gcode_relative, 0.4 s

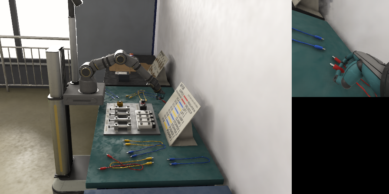R 622 70 36, -7 16 -99, 90 43 0, 2, tips 15 28 90, 16 47 91, 5 38 53. Base. Camera 285 -1752 832, 11 92 -39, 99 -10 6

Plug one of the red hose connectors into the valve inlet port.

G91 G1 X-29.6 Y-44.5 Z34.0 A-14.3 B-6.5 C-1.8 S0.2
M100 (thumb) 0.6 6.7 -4.0
M100 (index) 1.4 -5.9 -4.2
